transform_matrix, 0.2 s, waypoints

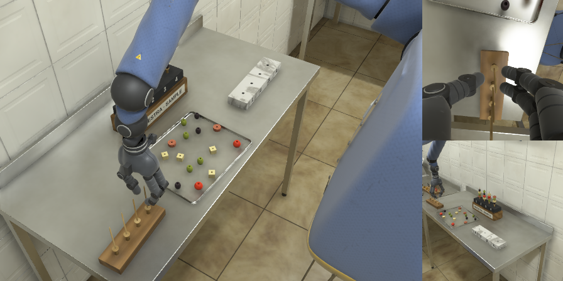R 625 159 121, 0 0 -100, -99 -12 1, 26, tips 0 -25 176, 15 24 178, -15 24 178. Base. Camera 46 667 1070, 41 -58 -71, -82 -58 0
matrix: 0.118 -0.993 -0.005 0.625 -0.993 -0.118 -0.004 0.159 0.003 0.005 -1.000 0.121; gripper: 0.026; thumb: 0.000 -0.025 0.176; index: 0.015 0.024 0.178; middle: -0.015 0.024 0.178
base: 0.000 0.000 0.000

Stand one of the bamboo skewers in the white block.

matrix: 0.117 -0.993 0.001 0.624 -0.993 -0.117 -0.002 0.159 0.002 0.000 -1.000 0.083
